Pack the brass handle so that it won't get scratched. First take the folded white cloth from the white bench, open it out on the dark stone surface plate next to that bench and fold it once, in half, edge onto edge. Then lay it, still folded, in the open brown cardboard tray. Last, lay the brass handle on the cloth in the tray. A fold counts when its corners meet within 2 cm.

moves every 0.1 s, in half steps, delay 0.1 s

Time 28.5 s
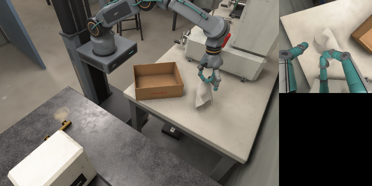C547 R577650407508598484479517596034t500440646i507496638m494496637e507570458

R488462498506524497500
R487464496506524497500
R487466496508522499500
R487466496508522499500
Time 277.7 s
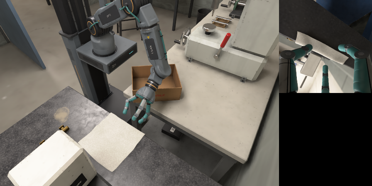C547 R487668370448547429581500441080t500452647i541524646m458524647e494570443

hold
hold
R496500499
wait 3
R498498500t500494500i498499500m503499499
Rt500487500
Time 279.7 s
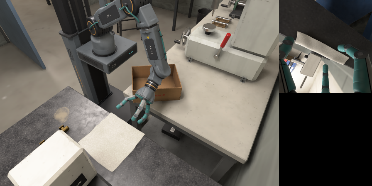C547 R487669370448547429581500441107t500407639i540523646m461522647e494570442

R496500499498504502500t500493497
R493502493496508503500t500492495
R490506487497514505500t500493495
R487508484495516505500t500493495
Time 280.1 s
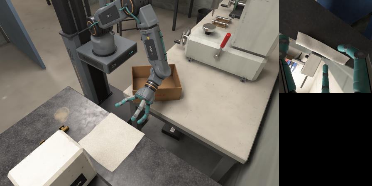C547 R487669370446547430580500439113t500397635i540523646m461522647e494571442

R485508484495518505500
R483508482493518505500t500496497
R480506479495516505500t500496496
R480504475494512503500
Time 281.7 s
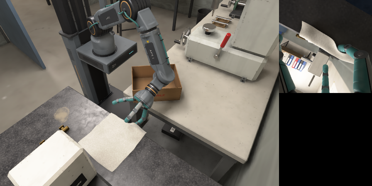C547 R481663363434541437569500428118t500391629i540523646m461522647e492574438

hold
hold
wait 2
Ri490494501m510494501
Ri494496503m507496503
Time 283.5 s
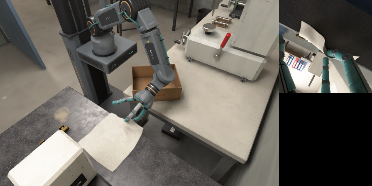C547 R482663363434541437569500428077t500391630i512507646m487508647e492574438

Rt500495495i502501500m498501500
Rt500497497i507504499m493504499
Rt500500499
Rt500499500i508505500m492505500
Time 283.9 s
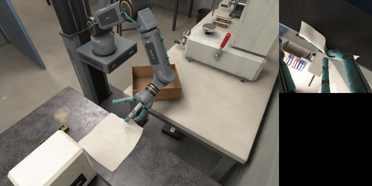C547 R482663363434541437569500428084t500386625i515508646m484509646e493574438

Ri510506501m490506501
Ri510506501m490506501
Ri510506500m490506500
Ri510506500m490506500
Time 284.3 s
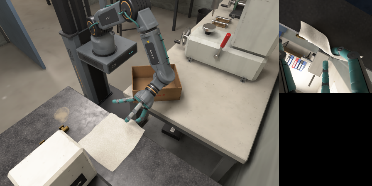C547 R482663363434541437569500428101t500385625i526515647m473515647e493574438

Ri510506500m491506500
hold
hold
hold
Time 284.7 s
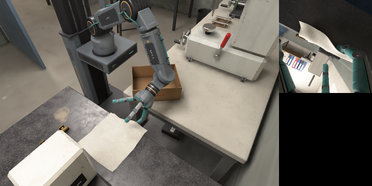C547 R482663363434541437569500428118t500385625i537521647m463522647e493574438

Rm499500500
Rt500501501
Rt500502502
R498502500
R496520499
R491536497
R482544501
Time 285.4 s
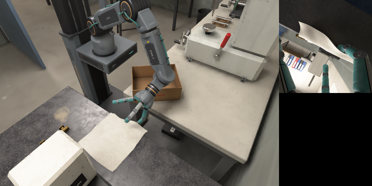C547 R482664363434541437569500428119t500387627i538522647m461522647e493574438

R477536506500498500500
R472516513
R474494514
R482476513
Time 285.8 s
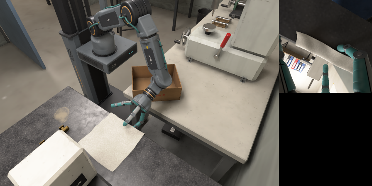C547 R478670364434541436570500428119t500387627i538522647m461522647e493577436

R491466509
R500462510
R504466512
R506476509
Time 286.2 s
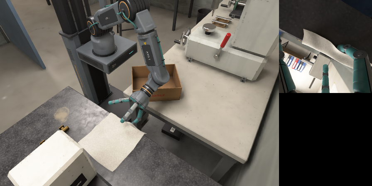C547 R476666366435541436570500429119t500387627i539522647m461522647e491573438

hold
hold
hold
hold
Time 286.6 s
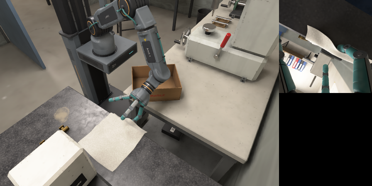C547 R477663367435541436570500428119t500387627i539522647m461522647e491571439

Ri489494500m511494500
Ri494496503m506496503
Ri485491496m515491496
Ri485491496m515491496
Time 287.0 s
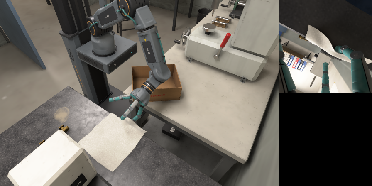C547 R477663367435541436570500428109t500387627i532518648m468519648e491571439

Ri485492495m515491495
Ri486492494m514492494
Rt500499499i486492492m514492492
Ri487492492m513492492
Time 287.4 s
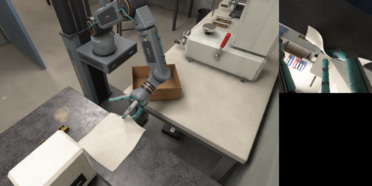C547 R477663367435541436570500428080t500387627i513508641m487507641e491571439

Rt500498499i488493491m513493491
Ri488494490m512494490
Ri487495490m513495490
Rt500502502i487496490m513496490
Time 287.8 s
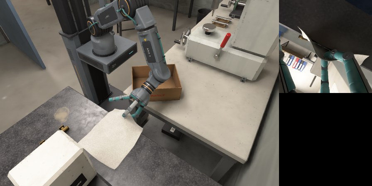C547 R477663367435541436570500428070t500386625i507500635m493500635e491571439

Ri487497490m513497490
Rt500503502i486497490m513497490
Ri486498490m514498490
Rt500502501i486498490m514498490
Rt500502501i486498490m514498490
Ri486498490m514498490
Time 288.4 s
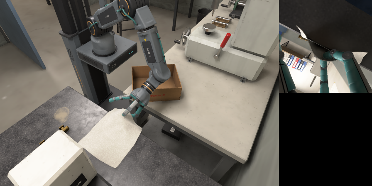C547 R477663367435541436570500428067t500391629i507497632m494497632e491571439

Rm514498490
Ri486499489
R505498505505500495500m514499489
R516496512511498490500
R527494520518494483500
R536494525523492478500
R539494526526492474500
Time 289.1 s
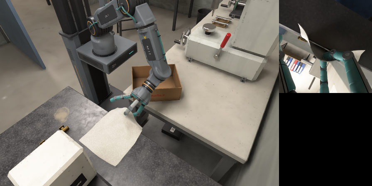C547 R480663368437546438571500429067t500391629i507497631m494497631e490568441

R539494526528494473500
R532490521530494473500
R523488515530492471500
R511484504532492471500
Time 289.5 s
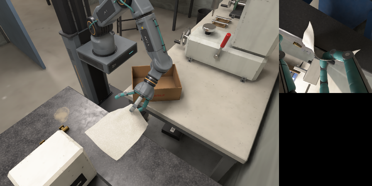C547 R486663372447564444573501432067t500391629i507497631m494497631e487561445

R504482499532492471500
R499480492532494471500
R494480489532494473500
R489480483532494473500
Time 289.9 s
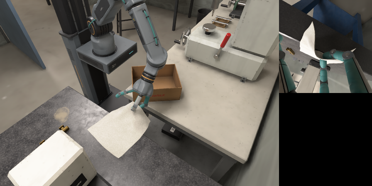C547 R488661373461580455576501435067t500391629i507497631m494497631e479555446

R485482480532494473500
R482484477530496473500
R481486473530496475500
R479488471530496475500
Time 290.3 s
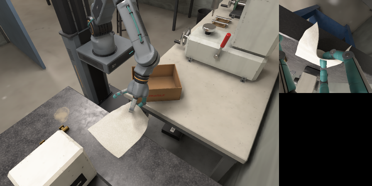C547 R486658371475592469578501437067t500391629i507497631m494497631e471552444

R477490469529496477500
R475490468527496478500
R472490464523496480500
R467494459522498482500
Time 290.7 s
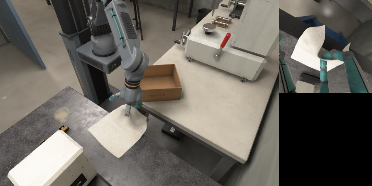C547 R483657366487598485579501439066t500391629i507497631m494497631e465555438

R464496453518498485500
R462498451516500487500
R464498453513500490500
R472498466509500493500
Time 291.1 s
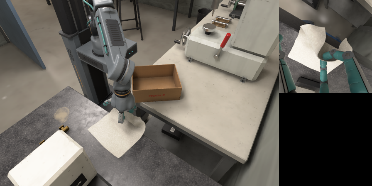C547 R478656359496600496580500440066t500391629i507497631m494497631e459561430

hold
R493498493
hold
hold
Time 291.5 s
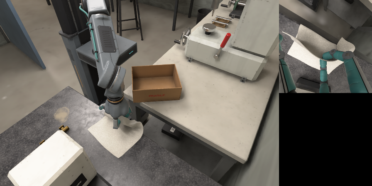C547 R475656355500600500580500440066t500391629i507497631m494497631e457565426

hold
hold
R492500489
R482502477
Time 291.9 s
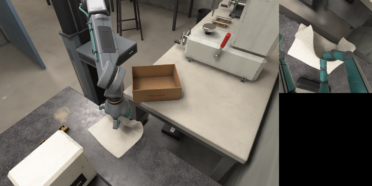C547 R475656355500600500580500440066t500391629i507497631m494497631e457565426

R475506468
R472508464
R472510464500498498500
R472512464
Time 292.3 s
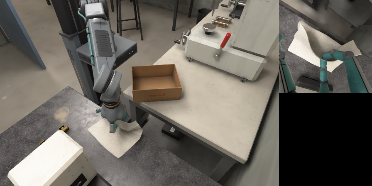C547 R471657350500600500580500440066t500391629i507497631m494497631e455569423

R472512466
R475512470500500500500
R482508478
hold
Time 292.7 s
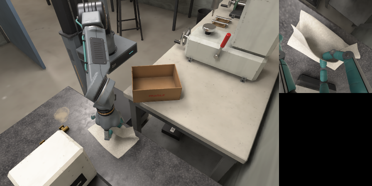C547 R467659344500600500580500440066t500391629i507497631m494497631e453575419

hold
hold
hold
hold
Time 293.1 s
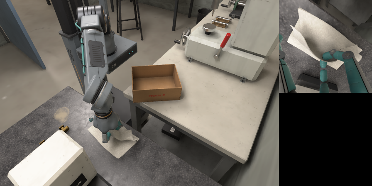C547 R466660343500600500580500440066t500391629i507497631m494497631e452577417

hold
hold
hold
hold
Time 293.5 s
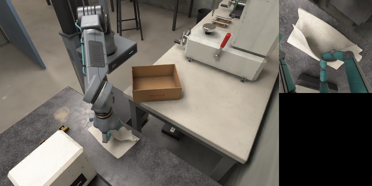C547 R466660343500600500580500440066t500391629i507497631m494497631e452577417

R501494506500506500500
R502492512500510500500
R502488516500516500500
R503486518500518500500
